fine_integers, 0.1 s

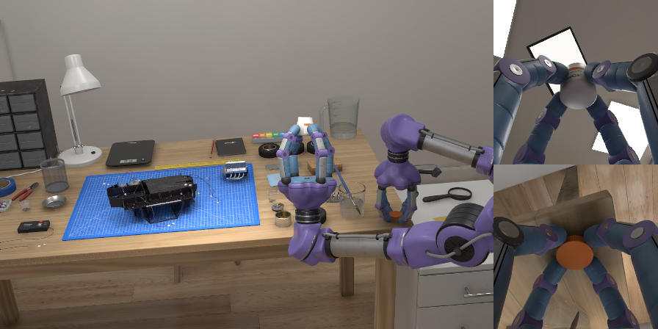R 608 -330 18, 0 0 -100, 50 87 0, 34, tips 0 -27 179, 25 0 179, -1 26 179, -28 0 179. L 712 65 420, 13 -31 94, 82 -50 -28, 30, tips 0 26 178, 23 0 179, -1 -24 179, -27 -1 179. Camera 103 1383 1010, 46 -78 -42, -87 -48 -6
60830,-33002,1840,-8130,-30323,-11,3359,0,-2712,17903,2520,24,17909,-55,2607,17910,-2755,-2,17894,71197,6500,41989,387,4177,-21192,3007,0,2559,17833,2311,-38,17865,-129,-2408,17870,-2735,-62,17882

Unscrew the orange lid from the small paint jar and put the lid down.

60827,-33009,1740,-8132,-30318,4,3129,0,-2812,17903,2620,24,17910,-55,2707,17910,-2855,-2,17894,71203,6498,41995,386,4177,-21191,1499,-100,1748,17517,1365,-547,17410,205,-910,17113,-1464,226,17299
